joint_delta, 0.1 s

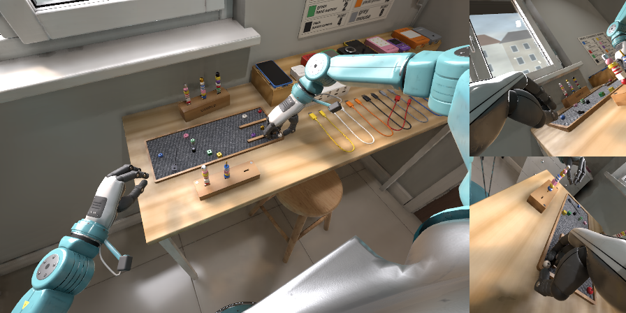R joints 83 62 -97 71 126 -57 -85, 507 -386 2, -1 -7 -100, 22 97 -7, 10, tips 17 29 106, 18 65 108, 6 44 74. L joints 22 28 -43 101 -41 1 81, 519 22 55, 50 -64 -59, -54 30 -79, 2, tips 15 -38 124, 21 -55 125, 4 -56 125. Torso joints 230. Base. Camera 165 -36 525, 52 -29 -80, -49 -87 0

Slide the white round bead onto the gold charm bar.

R500500500500500500500496t500504500i500496500m500500500 L500500500500500500500499t500500500i500500500m500500500 B500500500
